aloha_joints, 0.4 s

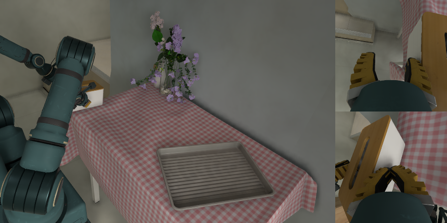R joints -47 62 6 104 40 -28 -11, 452 325 86, 55 54 -64, 32 -84 -44, 0. L joints 97 35 58 114 -39 10 -24, 450 524 84, 63 -5 -77, -1 -100 6, 62. Torso joints 5. Camera -12 -640 779, 61 55 -57, 72 -69 11
[1.690, 0.604, 1.016, 1.995, -0.687, 0.181, -0.414, 0.71, -0.823, 1.077, 0.098, 1.808, 0.700, -0.483, -0.185, 0.00, 0.005]

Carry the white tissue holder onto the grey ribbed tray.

[1.618, 0.817, 1.157, 1.685, -0.711, 0.608, -0.667, 0.80, -1.042, 1.175, -0.018, 1.559, 1.339, -0.466, -0.437, 0.00, 0.005]
